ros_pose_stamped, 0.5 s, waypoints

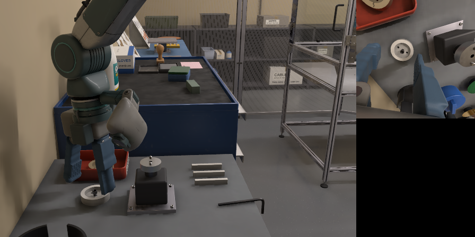R 600 -222 42, -11 3 -99, -94 31 11, 74. Camera 354 342 392, 17 -92 -34, -98 -18 0
pose: {position: {x: 0.6003, y: -0.2222, z: 0.0419}, orientation: {x: 0.586, y: -0.808, z: -0.044, w: 0.034}}
gripper: {position: 0.0741}

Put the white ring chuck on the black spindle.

pose: {position: {x: 0.6037, y: -0.2301, z: 0.0162}, orientation: {x: 0.586, y: -0.808, z: -0.049, w: 0.032}}
